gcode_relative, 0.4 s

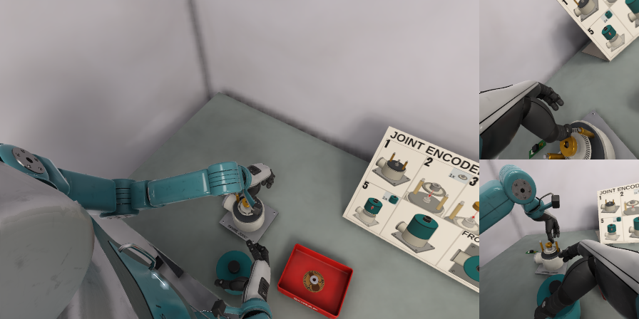R 286 31 125, -14 77 -62, 98 18 0, 96, tips 15 -13 123, 24 106 124, 7 106 125. L 460 153 112, 0 0 -100, -96 -28 0, 42, tips 14 -23 123, 24 -80 125, 6 -80 125. Base. Camera 189 -201 893, 31 50 -81, 79 -61 -7

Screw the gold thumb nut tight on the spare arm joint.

T2 G91 G1 X-15.5 Y4.3 Z-0.1 A0.0 B0.0 C0.0 S55.3
T2 M100 (thumb) 0.2 7.2 0.5
